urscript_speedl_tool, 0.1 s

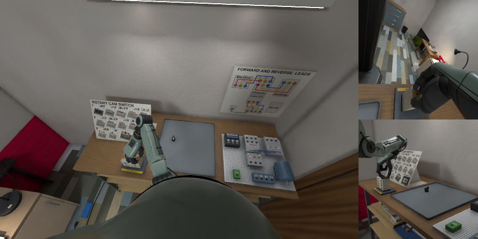R -250 842 357, 0 100 0, -68 0 -74, 18, tips 20 37 149, 31 74 150, 8 73 150, -13 48 80. Base. Camera 952, 0 79 61, 100 0 0

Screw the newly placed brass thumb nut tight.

speedl(in_tool([0.000, 0.000, 0.000, 0.00, 0.00, 0.00]), a=5)
rq_move(233)
set_thumb([0.005, 0.045, -0.009])
set_index([-0.003, -0.034, -0.007])
set_middle([0.000, -0.020, -0.005])
set_ring([0.000, 0.000, -0.024])
set_base([0.000, 0.000, 0.00])
